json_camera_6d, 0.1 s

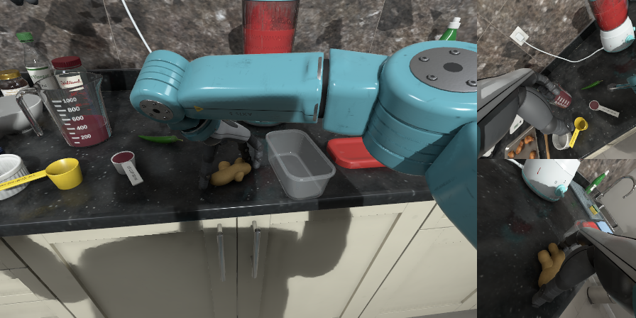R -18 24 482, 0 81 59, 80 -36 48, 96, tips 15 -13 123, 21 101 126, 4 106 125. L -255 -180 263, 0 81 59, 11 59 -80, 60, tips 15 -10 124, 21 -84 126, 4 -84 125. Camera 1221, 0 -81 -59
{"right": {"position": [-0.018, 0.024, 0.482], "rotation": [-0.601, -0.471, 0.646, 0.799, -0.356, 0.484], "gripper": 0.096, "thumb": [0.015, -0.013, 0.123], "index": [0.021, 0.101, 0.126], "middle": [0.004, 0.106, 0.125]}, "left": {"position": [-0.255, -0.180, 0.263], "rotation": [0.994, -0.064, 0.088, 0.108, 0.587, -0.802], "gripper": 0.060, "thumb": [0.015, -0.010, 0.124], "index": [0.021, -0.084, 0.126], "middle": [0.004, -0.084, 0.125]}}

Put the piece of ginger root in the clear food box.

{"right": {"position": [-0.018, 0.024, 0.482], "rotation": [-0.601, -0.470, 0.646, 0.800, -0.356, 0.483], "gripper": 0.096, "thumb": [0.015, -0.009, 0.124], "index": [0.021, 0.101, 0.126], "middle": [0.004, 0.102, 0.125]}, "left": {"position": [-0.255, -0.180, 0.263], "rotation": [0.994, -0.064, 0.088, 0.109, 0.587, -0.802], "gripper": 0.060, "thumb": [0.015, -0.010, 0.124], "index": [0.021, -0.085, 0.126], "middle": [0.004, -0.084, 0.125]}}
